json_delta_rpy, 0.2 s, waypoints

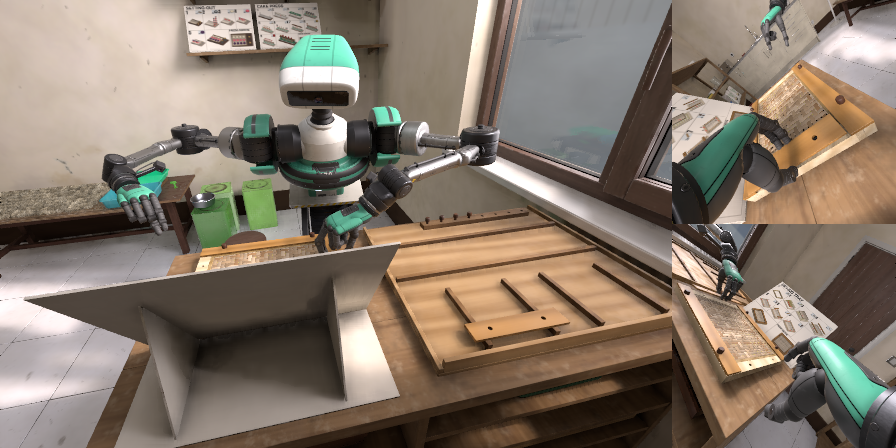R 419 -434 113, 36 32 -88, 66 58 48, 50, tips 15 2 124, 15 91 125, 6 44 74, -9 40 66, -21 40 59. L 499 -2 52, 6 -19 -98, -9 98 -19, 33, tips 15 -22 124, 24 -70 125, 6 -70 125, -10 -43 56, -22 -41 51. Base. Camera 1109 -35 476, -87 5 -49, 9 100 -4

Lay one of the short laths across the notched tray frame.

{"right": {"position": {"x": 0.1, "y": -0.2, "z": -0.1}, "grip": 0.52, "thumb": {"thumb_x": -0.2, "thumb_y": -0.2, "thumb_z": 0.0}, "index": {"index_x": 0.0, "index_y": 0.2, "index_z": 0.0}, "middle": {"middle_x": 0.0, "middle_y": 0.0, "middle_z": 0.1}, "ring": {"ring_x": 0.0, "ring_y": 0.0, "ring_z": 0.1}, "little": {"little_x": 0.1, "little_y": 0.0, "little_z": 0.0}}, "left": {"position": {"x": -0.1, "y": 0.4, "z": 0.3}, "grip": 0.19, "thumb": {"thumb_x": 1.2, "thumb_y": -20.7, "thumb_z": -5.0}, "index": {"index_x": -1.1, "index_y": 9.4, "index_z": -2.1}, "middle": {"middle_x": -0.3, "middle_y": 9.5, "middle_z": -3.1}, "ring": {"ring_x": 0.1, "ring_y": 0.4, "ring_z": -0.1}, "little": {"little_x": 0.7, "little_y": 0.8, "little_z": 0.6}}}
